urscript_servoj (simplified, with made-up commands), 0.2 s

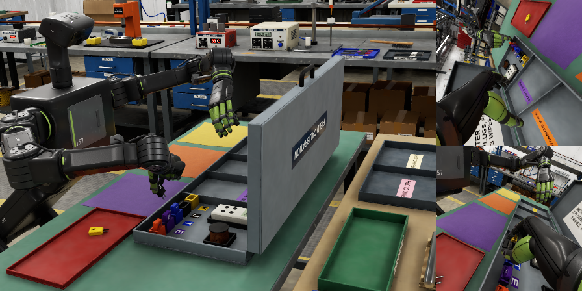R joints 92 45 -86 71 -37 90 120, 464 -181 117, -35 20 -92, -5 97 24, 11, tips 15 29 124, 16 64 125, 7 45 63, -10 42 56, -22 42 51. L joints 100 47 -78 97 106 -65 -46, 525 130 182, 41 1 -91, -2 100 1, 90, tips 15 6 124, 21 -99 126, 4 -100 126, -13 -100 122, -28 -100 105. Torso joints 292. Base. Camera 1185 -1250 679, -42 84 -34, 90 44 -5
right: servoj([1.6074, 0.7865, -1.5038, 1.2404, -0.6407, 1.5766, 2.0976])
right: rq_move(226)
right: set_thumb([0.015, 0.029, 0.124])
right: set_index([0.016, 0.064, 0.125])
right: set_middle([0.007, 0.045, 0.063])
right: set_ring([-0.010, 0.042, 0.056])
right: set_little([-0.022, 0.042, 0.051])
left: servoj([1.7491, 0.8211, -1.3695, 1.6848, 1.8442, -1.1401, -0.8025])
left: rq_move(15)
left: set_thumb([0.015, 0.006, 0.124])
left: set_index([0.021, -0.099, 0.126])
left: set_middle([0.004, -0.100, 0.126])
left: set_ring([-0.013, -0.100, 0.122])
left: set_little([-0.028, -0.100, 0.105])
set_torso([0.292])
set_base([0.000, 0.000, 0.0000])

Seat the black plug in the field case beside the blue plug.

right: servoj([1.6299, 0.6243, -1.5477, 1.0617, -0.6401, 1.6693, 2.1911])
right: rq_move(255)
right: set_thumb([0.017, 0.042, 0.120])
right: set_index([0.017, 0.052, 0.122])
right: set_ring([-0.010, 0.043, 0.056])
right: set_little([-0.021, 0.042, 0.051])
left: servoj([1.7489, 0.8220, -1.3690, 1.6853, 1.8449, -1.1397, -0.8029])
left: set_thumb([0.015, 0.005, 0.124])
left: set_index([0.021, -0.098, 0.126])
left: set_ring([-0.013, -0.099, 0.122])
